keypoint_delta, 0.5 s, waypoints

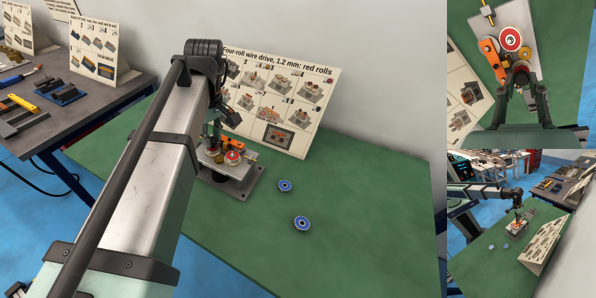R -43 401 426, 0 100 0, -72 0 -69, 28. Base. Camera 546, -2 72 69, 100 2 0

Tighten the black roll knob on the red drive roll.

R501500500506500469491500532 B500500500
